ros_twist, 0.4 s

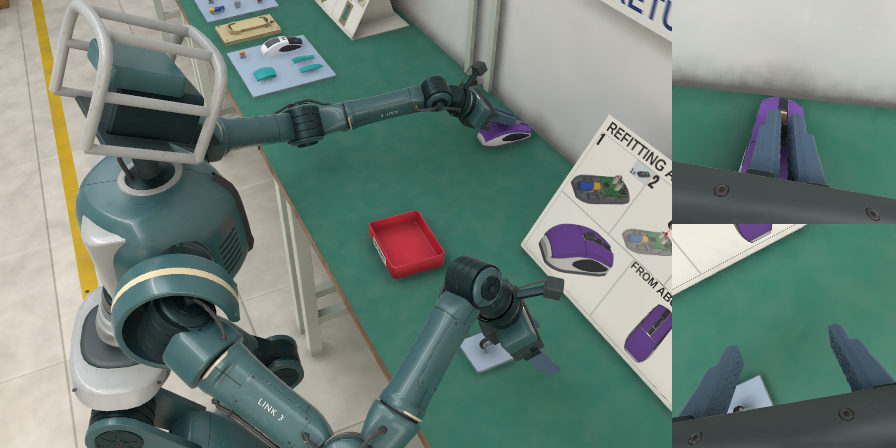R 584 -285 98, 57 -2 -82, -4 -100 0, 76. L 783 381 55, 87 6 -50, 7 -100 0, 8. Base. Camera 210 -899 978, 9 74 -67, 98 -17 -6

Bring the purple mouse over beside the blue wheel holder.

right_twist: {linear: {x: 0.000, y: 0.000, z: 0.000}, angular: {x: 0.00, y: 0.00, z: 0.00}}
right_gripper: {position: 0.076}
left_twist: {linear: {x: 0.001, y: 0.001, z: 0.089}, angular: {x: 0.00, y: 0.00, z: 0.00}}
left_gripper: {position: 0.000}
cmd_vel: {linear: {x: 0.000, y: 0.000}, angular: {z: 0.000}}
